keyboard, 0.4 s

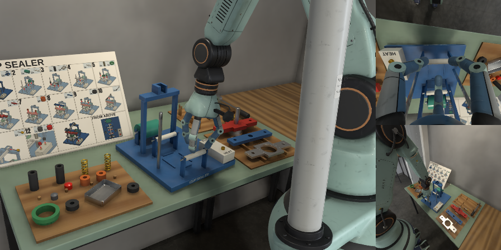R 59 458 854, -7 100 -5, -98 -7 -20, 46, tips 0 -31 146, 27 16 146, -27 16 147. Base. Camera 571, 3 43 90, 100 -7 0

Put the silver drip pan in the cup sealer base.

> a8 r8 s11 e3 l1 z24 thumb 0 -17 0 index 14 8 0 middle -14 8 0
